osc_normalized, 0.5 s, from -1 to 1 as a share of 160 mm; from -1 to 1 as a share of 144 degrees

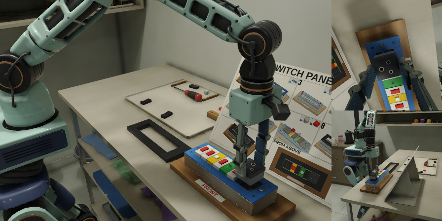R 394 -485 122, 1 1 -100, -100 0 -1, 49. Base. Camera -73 -866 545, 49 76 -44, 82 -56 -6

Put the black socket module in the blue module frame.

[0.003, 0.001, -0.073, 0.000, 0.000, -0.003, 0.41, 0.000, 0.000, 0.000]
